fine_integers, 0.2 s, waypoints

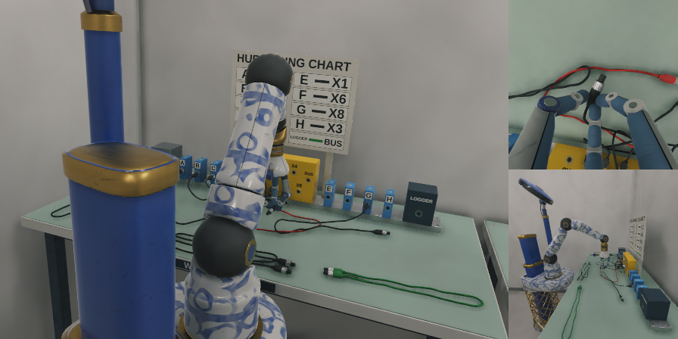R 511 154 74, 0 -9 -100, 12 99 -9, 8, tips 0 -15 147, 7 9 145, -6 7 144. Base. Camera -491 -396 545, 81 50 -31, 54 -84 6
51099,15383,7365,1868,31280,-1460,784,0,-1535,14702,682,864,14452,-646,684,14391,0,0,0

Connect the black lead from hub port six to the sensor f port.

51072,15519,7437,4319,30970,-1034,0,0,-209,14084,-141,-39,13900,90,-37,13923,7,-47,1
